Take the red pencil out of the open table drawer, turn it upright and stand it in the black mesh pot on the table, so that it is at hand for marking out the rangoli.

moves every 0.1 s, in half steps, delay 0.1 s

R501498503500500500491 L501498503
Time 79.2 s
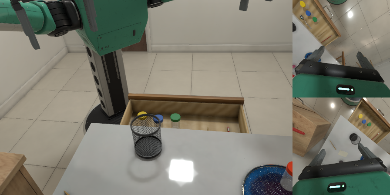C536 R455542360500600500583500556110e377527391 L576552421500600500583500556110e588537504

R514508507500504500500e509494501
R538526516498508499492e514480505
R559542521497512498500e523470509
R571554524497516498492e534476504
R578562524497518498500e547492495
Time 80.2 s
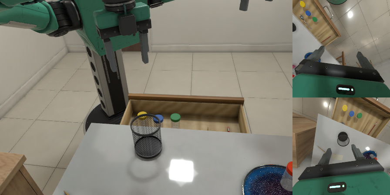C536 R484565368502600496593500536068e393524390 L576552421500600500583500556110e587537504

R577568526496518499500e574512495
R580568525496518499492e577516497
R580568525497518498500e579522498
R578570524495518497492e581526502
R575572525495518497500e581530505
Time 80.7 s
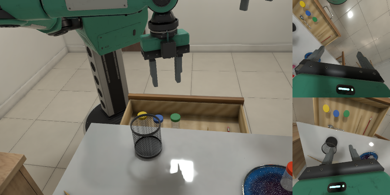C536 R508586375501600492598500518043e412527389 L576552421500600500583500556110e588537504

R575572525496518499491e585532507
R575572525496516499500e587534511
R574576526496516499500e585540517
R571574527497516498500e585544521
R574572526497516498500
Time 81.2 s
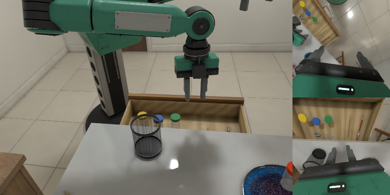C536 R527604381500599488600501503034e434535392 L576552421500600500583500556110e588537504

R572576522496516499500
R569580520496516499500
R564580517496516499500
R560580514496516499500
R553578512496512499500
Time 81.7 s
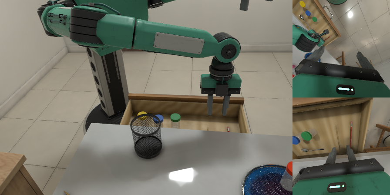C536 R548628387497599485599501486034e456549400 L577552421500600500583500556110e587537504

R544576510497510498500
R533566505497508498500
R521556502498506499500
R512544501
R506534499498502499500
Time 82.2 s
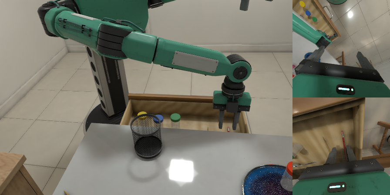C536 R557645389496599484598500479034e470564410 L577552421500600500583500556110e587537504

R499518497
R497508501
hold
hold
R497496501
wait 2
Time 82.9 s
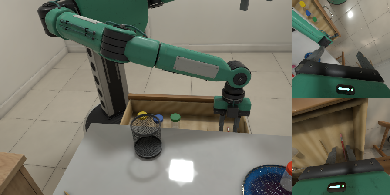C536 R558650389496599483597500478034e472568411 L577552421500600500583500556110e587537504

R494494501
hold
hold
hold
R501508496500498500503
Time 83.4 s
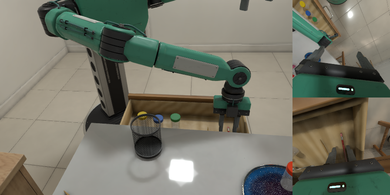C536 R558650389496599483597500478034e471568411 L576552421500600500583500556110e587537504

R502516489
R501518491500500500495
R501516496
R498512499
R498506499
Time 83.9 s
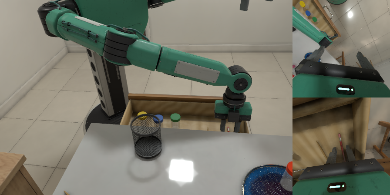C536 R559654387496599483598500478031e473572413 L577552421500600500583500556110e587537504

R497502501
hold
hold
R497496501500500500468
hold
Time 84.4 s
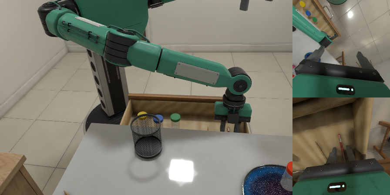C536 R559655387496599483598500478031e473572413 L577552421500600500583500556110e587537504

hold
hold
hold
hold
R495478511503500499500
R489454524507502497500
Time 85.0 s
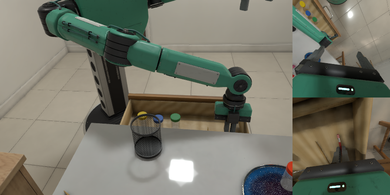C536 R559655387496599483598500478006e473572413 L577552421500600500583500556110e587537504

R479434539512506496500
R468424553521508495500e459444460
R462414563527510492500
R457410563533514491500
R454414553533516491500
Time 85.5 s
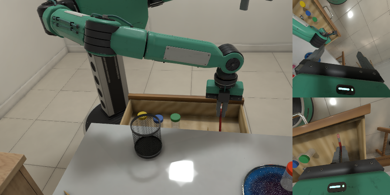C536 R554638398500600497596499473006e463558404 L576552421500600500583500556110e588537505

R456420540533516491500
R461432529528516490500
R468448519523514491500
R480470511513508495500
R492488504506502499500
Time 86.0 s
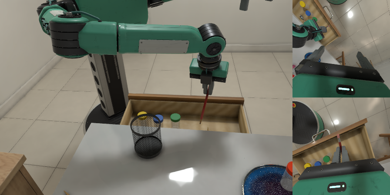C536 R543618408511597522591499459006e445552393 L576552421500600500583500556110e588537505

hold
hold
hold
hold
R499500502
hold
